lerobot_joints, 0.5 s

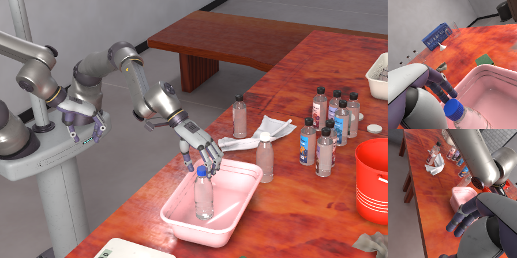R joints -16 15 100 6 44 -48, 469 -154 262, 0 -3 -100, 55 84 -2, 40, tips 16 23 137, 25 79 138, 6 80 138, -14 80 134. L joints -23 63 58 -64 35 62, 773 17 170, 17 0 -98, -98 -2 -17, 60, tips 17 -14 136, 26 -90 138, 5 -90 138, -15 -90 134. Camera 1712 -996 1096, -60 63 -49, 75 66 -6
{"right_j1.pos": -15.9, "right_j2.pos": 14.5, "right_j3.pos": 99.9, "right_j4.pos": 6.4, "right_j5.pos": 44.1, "right_j6.pos": -48.3, "right_grip.pos": 37, "right_thumb_x.pos": 16.2, "right_thumb_y.pos": 23.3, "right_thumb_z.pos": 136.8, "right_index_x.pos": 25.0, "right_index_y.pos": 79.0, "right_index_z.pos": 138.0, "right_middle_x.pos": 5.5, "right_middle_y.pos": 79.7, "right_middle_z.pos": 138.2, "right_ring_x.pos": -14.4, "right_ring_y.pos": 80.5, "right_ring_z.pos": 133.9, "left_j1.pos": -22.7, "left_j2.pos": 63.0, "left_j3.pos": 57.5, "left_j4.pos": -63.5, "left_j5.pos": 34.7, "left_j6.pos": 61.7, "left_grip.pos": 57, "left_thumb_x.pos": 16.6, "left_thumb_y.pos": -13.6, "left_thumb_z.pos": 136.5, "left_index_x.pos": 26.0, "left_index_y.pos": -90.0, "left_index_z.pos": 138.3, "left_middle_x.pos": 5.5, "left_middle_y.pos": -89.9, "left_middle_z.pos": 137.6, "left_ring_x.pos": -15.3, "left_ring_y.pos": -89.7, "left_ring_z.pos": 133.8}

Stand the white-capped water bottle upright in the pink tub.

{"right_j1.pos": -15.9, "right_j2.pos": 14.6, "right_j3.pos": 99.9, "right_j4.pos": 6.4, "right_j5.pos": 44.2, "right_j6.pos": -48.3, "right_grip.pos": 37, "right_thumb_x.pos": 16.3, "right_thumb_y.pos": 23.1, "right_thumb_z.pos": 137.3, "right_index_x.pos": 24.7, "right_index_y.pos": 79.3, "right_index_z.pos": 138.0, "right_middle_x.pos": 5.5, "right_middle_y.pos": 79.6, "right_middle_z.pos": 138.2, "right_ring_x.pos": -14.7, "right_ring_y.pos": 80.3, "right_ring_z.pos": 133.9, "left_j1.pos": -24.1, "left_j2.pos": 61.0, "left_j3.pos": 53.3, "left_j4.pos": -57.3, "left_j5.pos": 39.3, "left_j6.pos": 54.8, "left_grip.pos": 61, "left_thumb_x.pos": 16.6, "left_thumb_y.pos": -10.6, "left_thumb_z.pos": 136.5, "left_index_x.pos": 26.0, "left_index_y.pos": -92.0, "left_index_z.pos": 138.3, "left_middle_x.pos": 5.5, "left_middle_y.pos": -92.4, "left_middle_z.pos": 137.6, "left_ring_x.pos": -15.3, "left_ring_y.pos": -92.7, "left_ring_z.pos": 133.8}
